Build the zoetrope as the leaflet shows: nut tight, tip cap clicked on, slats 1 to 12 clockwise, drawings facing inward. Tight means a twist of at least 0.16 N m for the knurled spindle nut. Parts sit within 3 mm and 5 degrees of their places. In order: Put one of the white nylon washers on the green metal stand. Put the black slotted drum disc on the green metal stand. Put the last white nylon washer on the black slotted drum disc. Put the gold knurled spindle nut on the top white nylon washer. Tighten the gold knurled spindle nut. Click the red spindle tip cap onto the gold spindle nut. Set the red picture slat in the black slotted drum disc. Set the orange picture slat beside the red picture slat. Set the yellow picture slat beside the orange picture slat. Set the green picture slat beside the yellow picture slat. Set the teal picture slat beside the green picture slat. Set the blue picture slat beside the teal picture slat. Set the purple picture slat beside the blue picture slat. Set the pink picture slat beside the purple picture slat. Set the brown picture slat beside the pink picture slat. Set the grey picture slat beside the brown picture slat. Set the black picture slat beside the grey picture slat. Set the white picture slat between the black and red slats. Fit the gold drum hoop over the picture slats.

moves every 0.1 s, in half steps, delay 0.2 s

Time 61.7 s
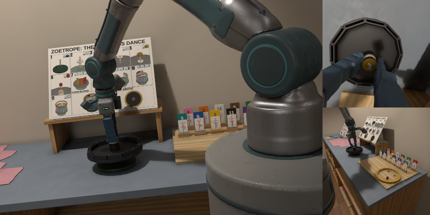C513 R447592546500599515498485599028e498466485

R504498499501500499509
hold
hold
hold
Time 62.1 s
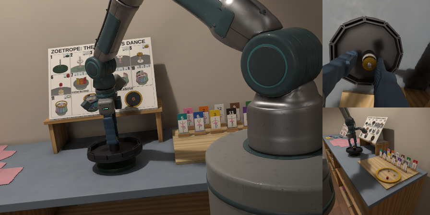C513 R448593547500599516498484599039e498466485

R500498500501488501500
R497498503500470500500
R493496501500440500500
R487496496499410501500
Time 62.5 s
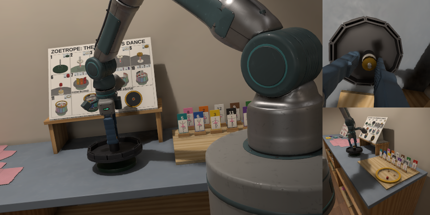C513 R447593547499599516489484598037e498466485

R487496490499394501500
R487496487499390501500
R487496484499388501500
R492496483499386501500
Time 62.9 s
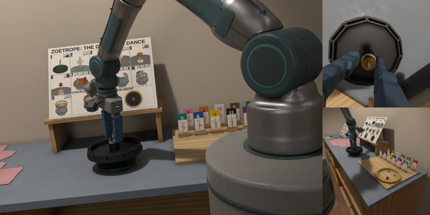C513 R445593546490599511428485568037e500466487

R497496480499384501500
R501498479499384501500
R504498479499384501500
R507498479499386501500
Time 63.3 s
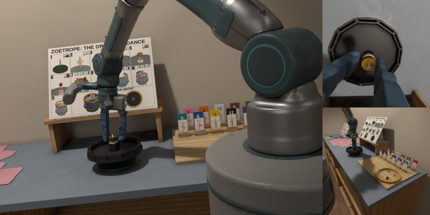C513 R443593542485599500401485494037e501467488

R510496482497386500500
R516496484497384500500
R517496489497384500500
R521498490497384500500
